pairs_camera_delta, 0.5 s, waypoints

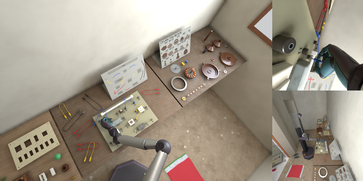R -247 231 1259, 1 -63 77, -100 -8 -5, 0, tips 18 35 106, 19 56 108, 7 45 62, -10 43 56, -22 42 51. Base. Camera 1323, 9 -40 -91

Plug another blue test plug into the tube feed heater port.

position x=+0 y=+2 z=+4 grip=-1 thumb thumb_x=+1 thumb_y=+6 thumb_z=-3 index index_x=+1 index_y=-6 index_z=-4 middle middle_x=+0 middle_y=+0 middle_z=+0 ring ring_x=+0 ring_y=+0 ring_z=+0 little little_x=+0 little_y=+0 little_z=+0 | base forward=+0 left=+0 turn_left=+0.0
